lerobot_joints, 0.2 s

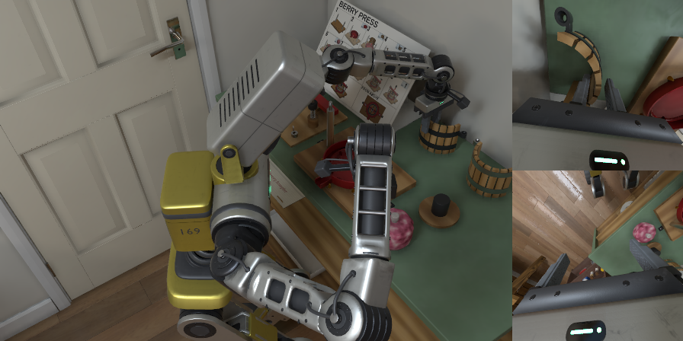R joints 120 43 -71 111 -52 115 -99, 301 -160 371, 0 0 -100, 0 100 0, 110. L joints 97 38 -116 43 -70 80 124, 581 400 91, 0 0 -100, -85 -53 0, 28. Torso joints 330. Base. Camera 166 -804 1198, -7 69 -72, 100 1 -9
{"right_j1.pos": 120.3, "right_j2.pos": 42.7, "right_j3.pos": -71.4, "right_j4.pos": 111.1, "right_j5.pos": -51.6, "right_j6.pos": 115.2, "right_j7.pos": -98.8, "right_grip.pos": 100, "left_j1.pos": 97.2, "left_j2.pos": 37.7, "left_j3.pos": -116.5, "left_j4.pos": 42.7, "left_j5.pos": -69.8, "left_j6.pos": 79.5, "left_j7.pos": 124.1, "left_grip.pos": 25, "t1.pos": 329.8, "forward.pos": 0.0, "left.pos": 0.0, "turn_left.pos": 0.0}

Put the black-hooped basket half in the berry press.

{"right_j1.pos": 120.3, "right_j2.pos": 42.7, "right_j3.pos": -71.4, "right_j4.pos": 111.1, "right_j5.pos": -51.6, "right_j6.pos": 115.2, "right_j7.pos": -98.8, "right_grip.pos": 100, "left_j1.pos": 96.9, "left_j2.pos": 37.6, "left_j3.pos": -116.2, "left_j4.pos": 42.0, "left_j5.pos": -69.4, "left_j6.pos": 79.8, "left_j7.pos": 123.5, "left_grip.pos": 0, "t1.pos": 329.8, "forward.pos": -0.2, "left.pos": 0.1, "turn_left.pos": 0.0}
